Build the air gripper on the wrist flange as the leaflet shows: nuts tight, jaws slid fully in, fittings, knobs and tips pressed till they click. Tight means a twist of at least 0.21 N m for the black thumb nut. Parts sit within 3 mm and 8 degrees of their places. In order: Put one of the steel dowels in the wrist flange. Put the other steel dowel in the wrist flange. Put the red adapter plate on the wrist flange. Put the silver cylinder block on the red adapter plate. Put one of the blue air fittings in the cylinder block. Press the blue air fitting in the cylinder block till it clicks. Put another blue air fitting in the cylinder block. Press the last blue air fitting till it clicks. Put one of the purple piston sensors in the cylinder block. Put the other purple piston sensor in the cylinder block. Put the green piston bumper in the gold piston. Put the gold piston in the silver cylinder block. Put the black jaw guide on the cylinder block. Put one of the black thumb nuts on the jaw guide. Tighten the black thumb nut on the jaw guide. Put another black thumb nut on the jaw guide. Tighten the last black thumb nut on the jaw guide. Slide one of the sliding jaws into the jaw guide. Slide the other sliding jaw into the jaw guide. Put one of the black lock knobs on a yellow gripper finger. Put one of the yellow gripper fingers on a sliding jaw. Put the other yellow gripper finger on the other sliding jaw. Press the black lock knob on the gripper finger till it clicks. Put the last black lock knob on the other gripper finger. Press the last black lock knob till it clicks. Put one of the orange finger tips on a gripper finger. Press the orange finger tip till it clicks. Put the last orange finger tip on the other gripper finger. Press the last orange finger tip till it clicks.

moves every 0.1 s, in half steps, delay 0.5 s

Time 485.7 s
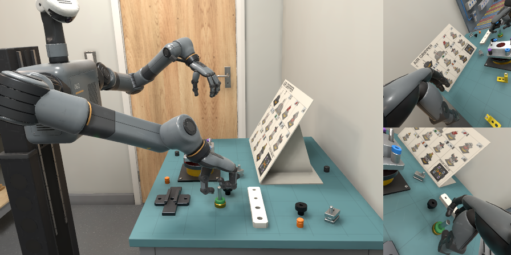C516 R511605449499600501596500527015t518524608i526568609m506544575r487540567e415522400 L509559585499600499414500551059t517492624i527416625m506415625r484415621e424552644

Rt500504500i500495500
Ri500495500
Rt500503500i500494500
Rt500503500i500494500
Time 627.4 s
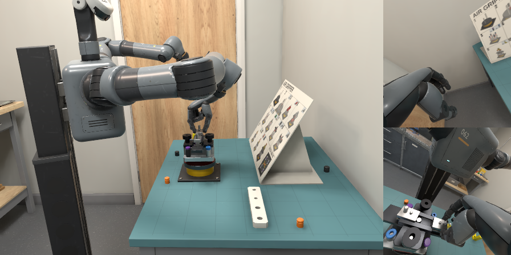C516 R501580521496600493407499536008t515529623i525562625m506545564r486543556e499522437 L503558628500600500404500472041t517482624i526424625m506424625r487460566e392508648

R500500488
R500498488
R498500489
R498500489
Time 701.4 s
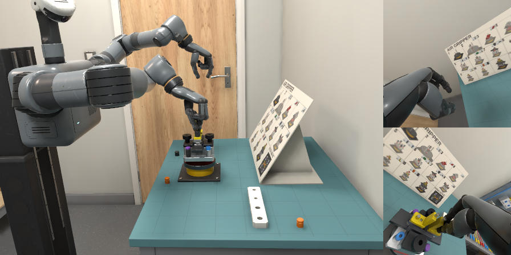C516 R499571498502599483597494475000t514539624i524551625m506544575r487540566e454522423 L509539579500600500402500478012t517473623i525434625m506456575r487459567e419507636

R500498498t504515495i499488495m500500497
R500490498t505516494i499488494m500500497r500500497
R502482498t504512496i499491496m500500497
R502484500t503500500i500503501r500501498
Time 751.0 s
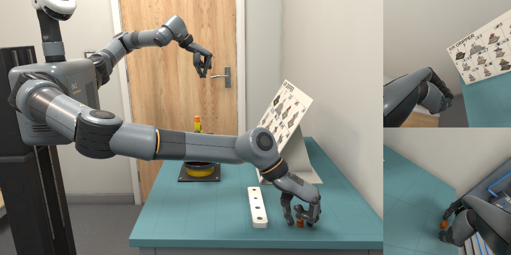C516 R557612420499600500594501466011t517527624i525566625m506544575r487540567e446546414 L509538579500600500403500474000t514461623i524452624m506456570r487459562e419504635

Rt501509497i499492497m500500499r500500499
Rt502516494i499484493m500500497r500500497
Rt503520492i498480491
Rt504519493m500500497r500500497 Lt501497499
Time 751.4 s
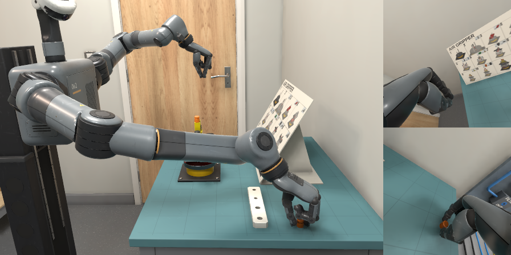C516 R557612420499600500594501466003t517532624i525561625m506544575r487540567e446546414 L509538579500600500403500474000t514461623i524452624m506456570r487459562e419504635

Rm500500497r500500497
Rm500500497r500500497
Rt507518494m500500497r500500497
Li500497500
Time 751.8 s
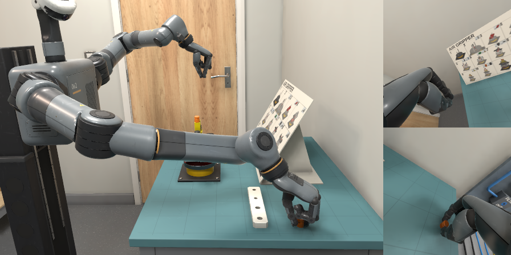C516 R557612420499600500594501466000t515535623i525559624m506544573r487540565e446546414 L509538579500600500403500474000t514461623i524452624m506456570r487459562e419504635

Rm500500497r500501497 Li500497500
Li500497500
Rm500500497 Li500497500
Rr500501499 Li500497500m500500499
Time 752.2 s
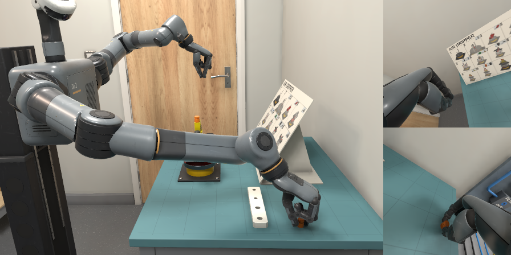C516 R557612420499600500594501466000t514536623i525559624m506544569r487540561e446546414 L509538579500600500403500474000t514461623i524452624m506456570r487459562e419504635

Li500497500
Rt507518493m500501499r500501499 Li500497500
Li500497500
hold
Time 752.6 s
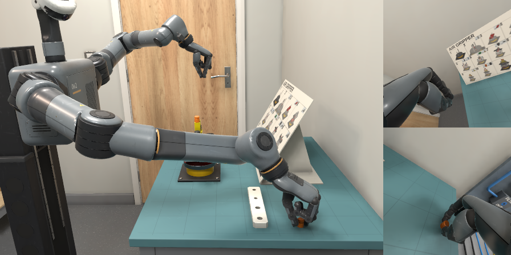C516 R557612420499600500594501466000t514536623i525559624m506544566r487541558e446546414 L509538579500600500403500474000t514461623i524452624m506456570r487459562e419504635

hold
hold
hold
hold
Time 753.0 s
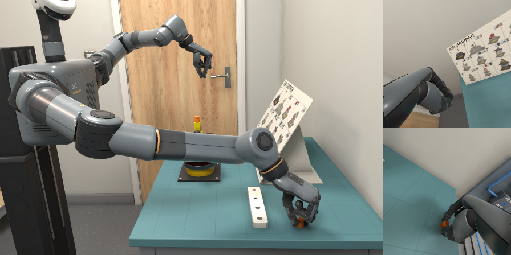C516 R557612420499600500594501466000t515536623i525559624m506545564r487542557e446546414 L509538579500600500403500474000t514461623i524452624m506456569r487459562e419504635

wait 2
R500484500
R498466502e498476489
R491448515t508519493r500501500e493470482
R480438529
R465436550502498500500
R451440570
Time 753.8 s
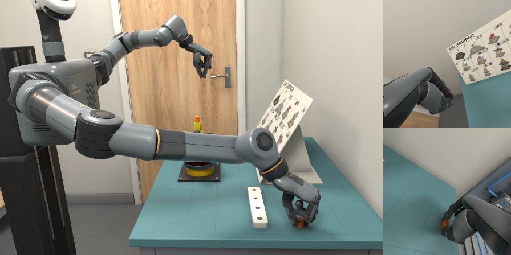C516 R557611420499600500594501466000t515536623i525559624m506545564r487542557e446546414 L509538579500600500403500474000t514461623i524452624m506456569r487459562e419504635

R443446580500498502500
R442448584500498502500
R444450585500496502500e492478490
R444450587e493472493
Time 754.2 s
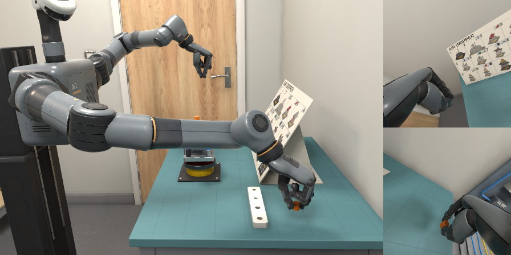C516 R554599426500600500594500467000t517535623i525559624m506545564r486543557e443540409 L509538579500600500403500474000t514461623i524452624m506456569r487459562e419504635

R442448586500498502500e498478498
R442450586500498502500e504484503
R444448587500496502500
R442450586
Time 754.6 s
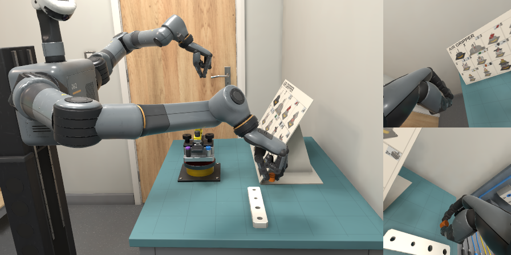C516 R542587444500600500595500469000t517535623i525559624m506545564r486543557e439535405 L509538579500600500403500474000t514461623i524452624m506456569r487459562e419504635

R442448586502496502500
R444448587
R444450587
R444448587500498502500e532474533 Li500497500r500500499
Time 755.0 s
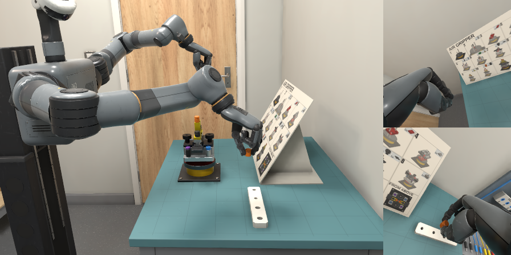C516 R529576462500600500596500470000t517535623i525559624m506545564r486543557e440531405 L509538579500600500403500474000t514461623i524452624m506456569r487459562e419504635

R444448587500496502500 Li500497500
R442450586 Li500497500
R444456585500498500500 Li500497500
R448464577500498500500e528460544 Li500497500
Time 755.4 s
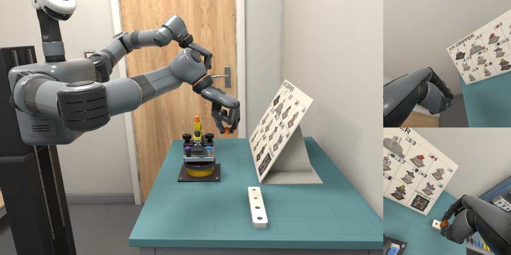C516 R517565480499600501596501472000t517535623i525559624m506545564r486543557e444528410 L509538579500600500403500474000t514461623i524452624m506456569r487459562e419504635

R460494559e519464536 Li500497500
R474522540e514492523 Li500497500
R488538520t505519493e508512510 Li500497500
R499534506 Li500497500
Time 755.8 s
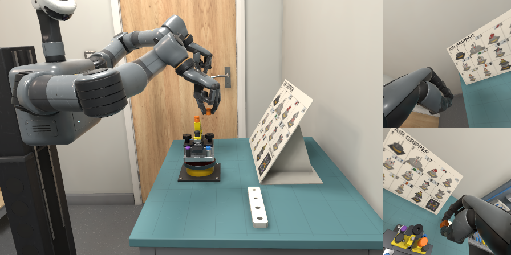C516 R505555498499600501596501474000t517535623i525559624m506545564r486543557e452523419 L509538579500600500403500474000t514461623i524452624m506456569r487459561e419504635

R500520500502498500500 Li500497500
Li500497500
Li500497500
Li500497500
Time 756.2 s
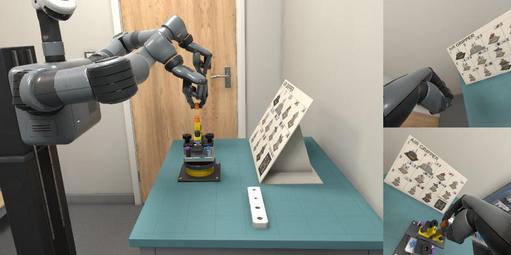C516 R499557508499600500597501474000t517535623i525559624m506545564r486543557e455520425 L509538579500600500403500474000t514461623i524452624m506456569r487459561e419504635

Li500497500
Li500497500
Li500497500
Li500497500
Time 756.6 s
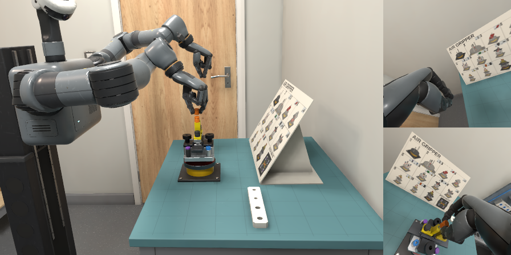C516 R499560508498600501597502475000t517535623i525559624m506545564r486543557e455521424 L509538579500600500403500474000t514461623i524452624m506456569r487459561e419504635

Li500497500
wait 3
R500500500498500498500
R500502500
R500504502500500498500
R500506502
R500506500
R500506498
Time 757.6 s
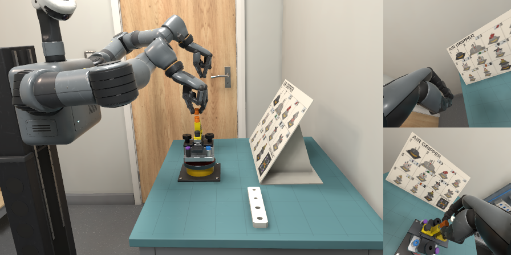C516 R499560508499600501597502475000t517535623i525559624m506545564r486543557e455521424 L509538579500600500403500474000t514461623i524452624m506456569r487459561e419504635

hold
R500504500
hold
R500504500 Lt500498499
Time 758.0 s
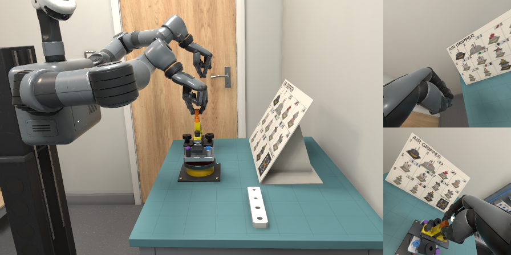C516 R499561508500600501597500475000t517535623i525559624m506545564r486543557e455522424 L509538579500600500403500474000t514461623i524452624m506456569r487459561e419504635

hold
R500504500 Li500497500
R500506500 Li500497500
R500508500 Lt501497499i500497500
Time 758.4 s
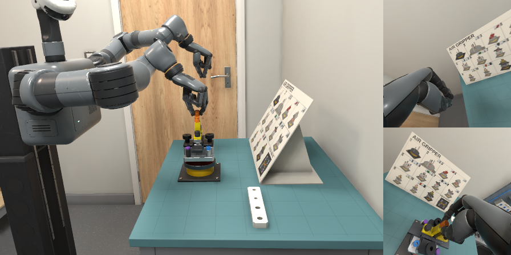C516 R499561508500600501597500475000t517535623i525559624m506545564r486543557e455522424 L509538579500600500403500474000t514461623i524452624m506456569r487459561e419504635

R500510500 Li500497500
R500500500 Li500497500
Li500497500
Li500497500
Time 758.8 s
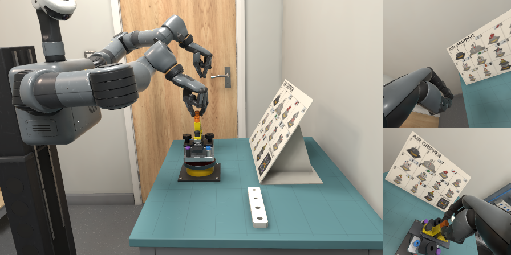C516 R499562508500600501597500475000t516535623i525559624m506545564r486543557e455522424 L509538579500600500403500474000t513461622i524452624m506456569r487459561e419504635

Li500497500
Li500497500
hold
hold
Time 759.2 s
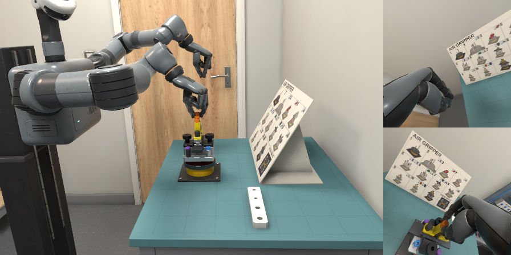C516 R499563508500600501597500475000t516535623i525559624m506545564r486543557e455523424 L509538579500600500403500474000t513461622i524452624m506456569r487459561e419504635

R498500500
hold
R498504500
R500508500 Li500498500
R500510500
R500512500
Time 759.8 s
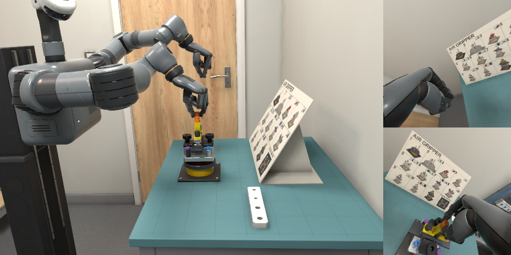C516 R499563508500600501597500475000t516535623i525559624m506545564r486543557e455523424 L509538579500600500403500474000t513461622i524452624m506456569r487459561e419504635

R498512500
hold
R500500500
hold
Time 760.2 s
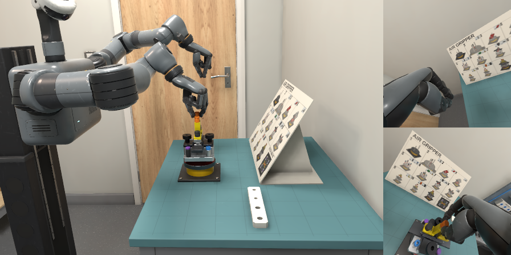C516 R499563508500600501597500475000t516535623i525559624m506545564r486543557e455523424 L509538579500600500403500474000t513461622i524452624m506456569r487459561e419504635

hold
hold
hold
hold
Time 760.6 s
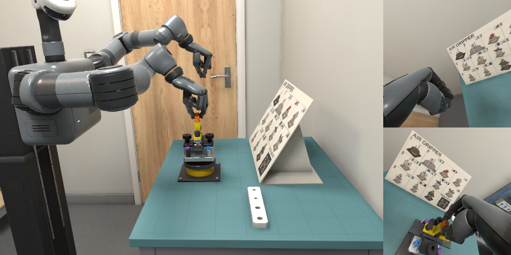C516 R499564508500600501597500475000t516535623i525559624m506545564r486543557e455523424 L509538579500600500403500474000t513461622i524452624m506456569r487459561e419504635

Rt504513496i499486495
Rt501504499i499496499
Rt500499500i500501500
R498502500t500499500i500501500
Rt500498500i500501500
Rt500498500i500502500
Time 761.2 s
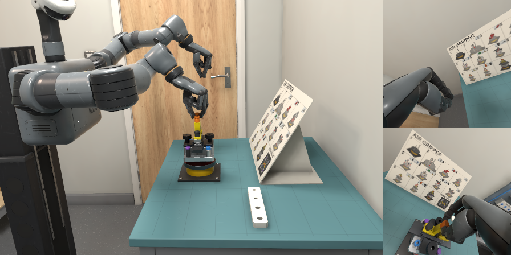C516 R499563508500600501597500475001t516535623i525559624m506545564r486543557e455523424 L509538579500600500403500474000t513461622i524452624m506456569r487459561e419504635

Rt500497500i500503500
Lt502497499
R500498500t501497500i500501500m500499503r500499502
Rt501497500m500499506r500498506
R500496500i500501500m500499507r500497507
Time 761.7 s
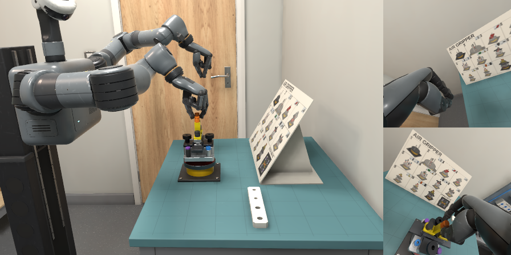C516 R499564508500600501597501475005t516532623i525562625m506545564r486543557e455523424 L509538579500600500403500474000t513461622i524452624m506456569r487459561e419504635

R500490500m500500506r500499506
R500482500m500500505r500500504
R500474500
R498472500m500500502r500500502
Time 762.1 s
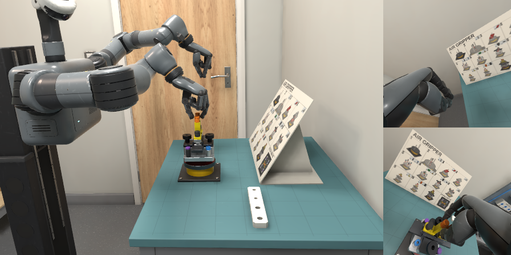C516 R499564508500600501597501475008t516529623i525564625m506544567r487542559e455523424 L509538579500600500403500474000t514461622i524452624m506456569r487459561e419504635

R498482500 Li500497500
R500494500 Li500497500
Li500497500
Li500497500
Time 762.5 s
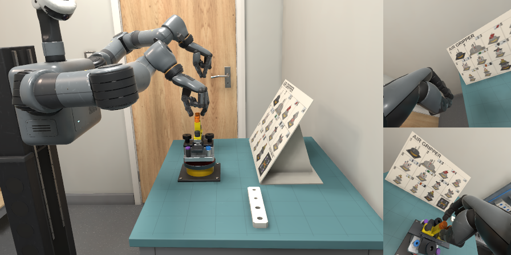C516 R499560508500600501597500475010t517528623i525565625m506544574r487541566e455522424 L509538579500600500403500474000t514461622i524452624m506456569r487459561e419504635

Rt500502500i500498500 Li500497500
Rt500504500i499496500 Li500497500
Li500497500
Ri499496500 Li500497500
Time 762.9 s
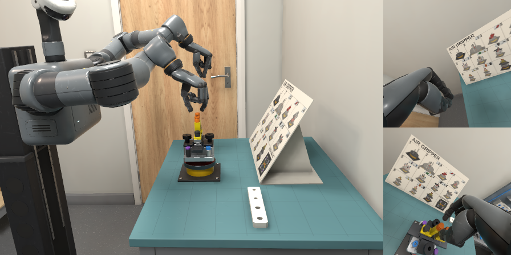C516 R499558508500600501597500475010t517528623i525565625m506544574r487541567e455521424 L509538579500600500403500474000t514461622i524452624m506456569r487459561e419504635

Rt500503500i499496500 Li500497500
Ri499496500 Lt501497499i500497500
Rt500503500i499495500
Rt500503501i499495500
Ri499495500
